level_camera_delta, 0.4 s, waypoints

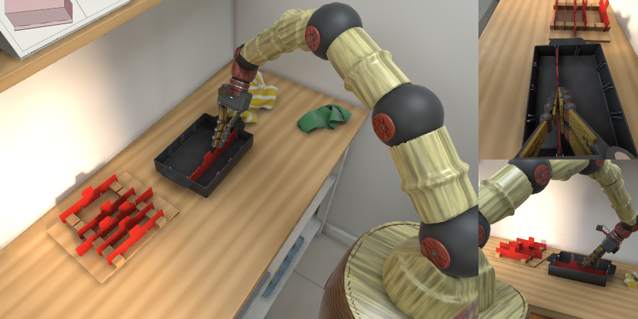R -52 863 850, -32 82 -48, -84 -1 54, 2. Camera 927, 1 74 67, 100 -1 0

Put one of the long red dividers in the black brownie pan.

R499502500500500499515
